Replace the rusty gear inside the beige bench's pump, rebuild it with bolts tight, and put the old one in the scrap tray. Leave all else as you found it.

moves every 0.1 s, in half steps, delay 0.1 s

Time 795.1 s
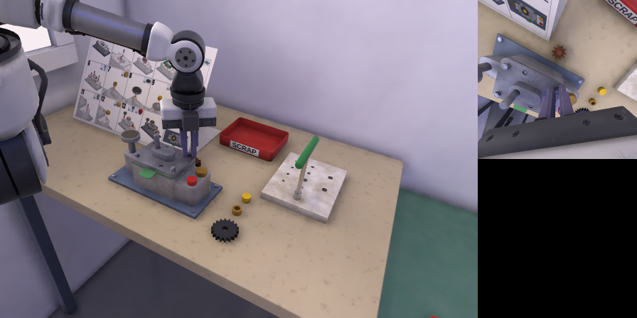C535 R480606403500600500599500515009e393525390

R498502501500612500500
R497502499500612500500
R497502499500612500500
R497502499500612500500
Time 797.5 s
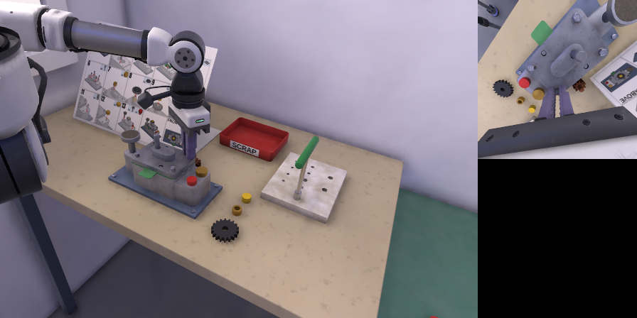C535 R480606403500600500448500585009e390539391

hold
hold
R500500500501498502508
hold
hold
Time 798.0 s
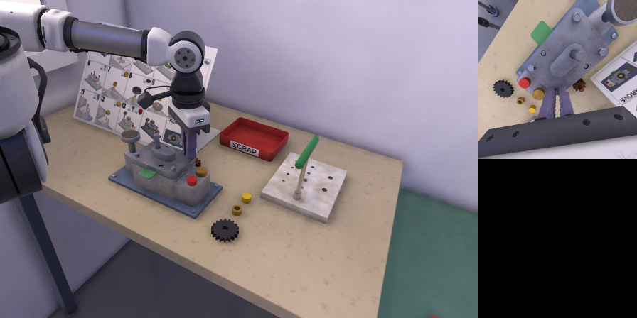C535 R480606403500600500448500585009e391538391

hold
hold
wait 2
R498500501
R498498501500486500500
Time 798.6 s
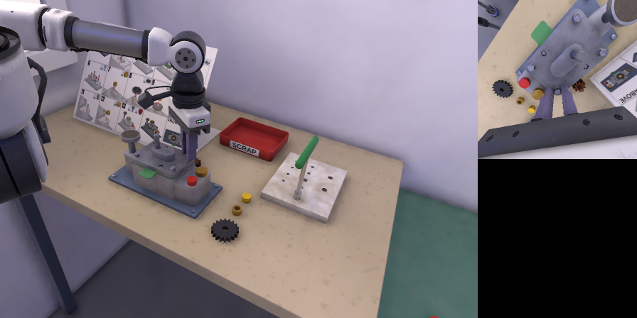C535 R480606403499600500448500585017e391538391

R499498498500462500500e497504499
R502500499500432500500
R500500500500406500500
R500500500500392500500
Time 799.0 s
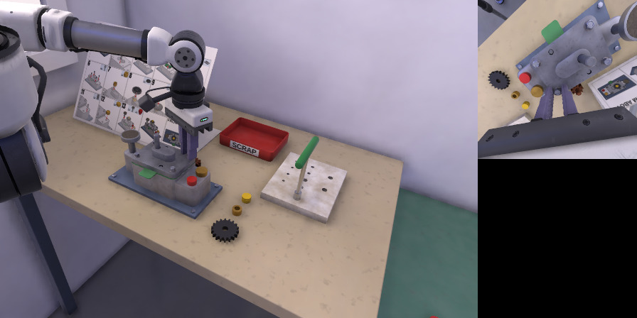C535 R480606403500600500428500570017e391539391

R500500500502388499500
R500500500502388499500
R500500500500388500500
R500500500500388500500
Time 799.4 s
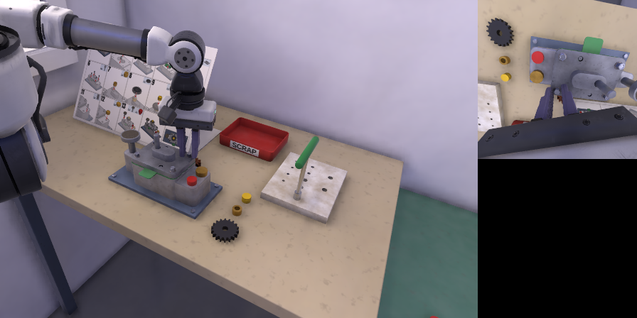C535 R480606403500600500400500500017e391536391

R500500500500388500500
R500500500499388498500
R500500500499386498500
R500502500500386500500
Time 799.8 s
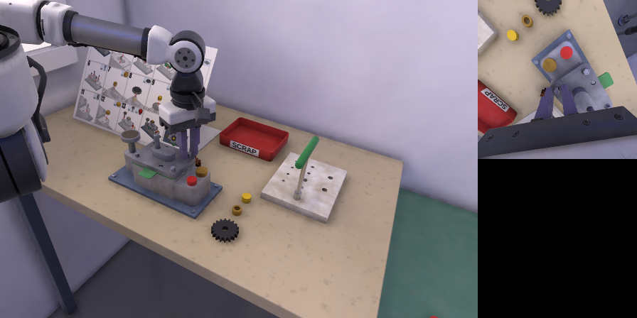C535 R480606403500600500430500429017e391534391

R500502500500388500500
R500500500500388500500e502494499
R500498500500388500500
R500500500500388500500
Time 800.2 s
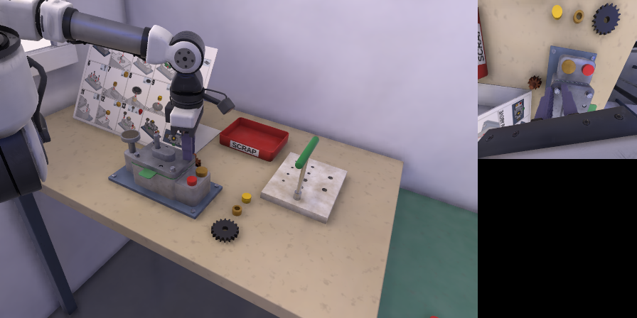C535 R479606403500600500502500400017e391532391

R500500500500388500500
R500500500500386500500
R500500500500386500500
R499500498500388500500
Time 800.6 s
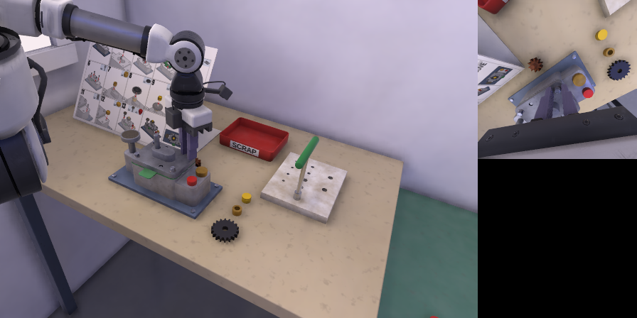C535 R479606403500600500565500424017e392529390

R500500500500388500500
R500500500500388500500e503488498
R500500500500388500500
R500500500500388500500
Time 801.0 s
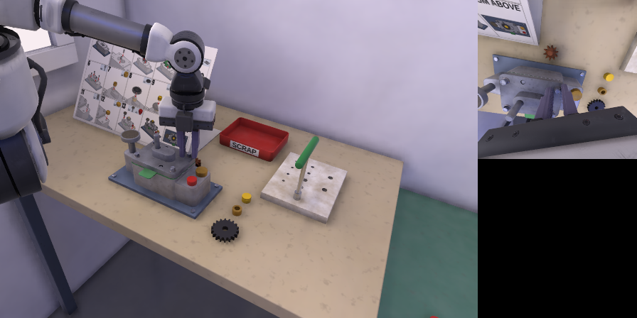C535 R479606403500600500600500503017e393526390

R500498500500386500500
R502500499500396500500
R500500500500414500500
R502500499500442500500
